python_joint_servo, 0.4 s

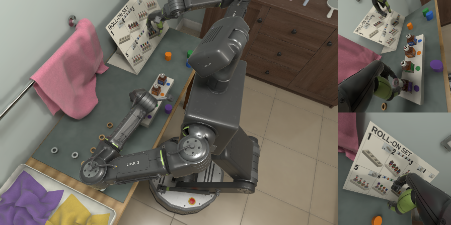R joints 58 105 -53 134 -112 69 -117, 351 -426 983, 0 1 -100, 91 -42 -1, 33, tips 15 23 124, 23 71 125, 6 71 125, -10 41 66, -21 39 60. L joints 74 26 -86 136 47 -77 49, 299 -35 899, 7 4 -100, -50 87 0, 11, tips 16 -28 124, 16 -65 125, 6 -45 63, -10 -42 56, -22 -42 51. Torso joints 380. Base. Camera 95 491 1836, 7 -49 -87, -97 -25 6
right.servo_j([1.011, 1.834, -0.929, 2.334, -1.963, 1.207, -2.048])
right.gripper.move(0.033)
right.move_thumb(0.015, 0.023, 0.124)
right.move_index(0.023, 0.071, 0.125)
right.move_middle(0.006, 0.071, 0.125)
right.move_ring(-0.010, 0.041, 0.066)
right.move_little(-0.021, 0.039, 0.060)
left.servo_j([1.292, 0.445, -1.506, 2.381, 0.812, -1.340, 0.859])
left.gripper.move(0.011)
left.move_thumb(0.016, -0.028, 0.124)
left.move_index(0.016, -0.065, 0.125)
left.move_middle(0.006, -0.045, 0.063)
left.move_ring(-0.010, -0.042, 0.056)
left.move_little(-0.022, -0.042, 0.051)
torso.move(0.380)
base.move(0.000, 0.000, 0.000)

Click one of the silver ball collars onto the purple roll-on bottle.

right.move_index(0.024, 0.070, 0.125)
right.move_middle(0.006, 0.071, 0.126)
right.move_ring(-0.010, 0.041, 0.065)
right.move_little(-0.021, 0.039, 0.059)
left.servo_j([1.290, 0.449, -1.508, 2.385, 0.809, -1.340, 0.860])
left.gripper.move(0.000)
left.move_thumb(0.017, -0.045, 0.119)
left.move_index(0.017, -0.049, 0.120)
left.move_middle(0.006, -0.044, 0.063)
left.move_ring(-0.011, -0.042, 0.056)
left.move_little(-0.021, -0.042, 0.051)
